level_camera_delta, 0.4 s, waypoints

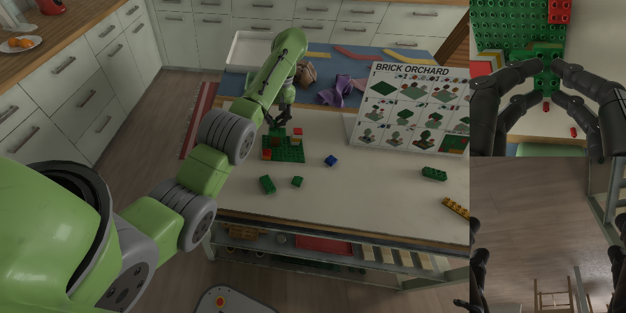R 592 685 -36, 20 98 -6, 28 0 96, 126, tips 18 -74 147, 18 74 147, -18 74 147, -18 -74 147. L 138 511 555, 0 100 -1, -100 0 8, 5, tips 19 9 147, 18 -12 147, -18 -12 147, -18 12 147. Base. Head 24 52. Camera 1509, 0 79 61, 100 0 0

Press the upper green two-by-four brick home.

R500500500i500500500m500500500r500500500 L500500500500500500495t500495500i500508500m500508500r500493500 B500500500 E501500
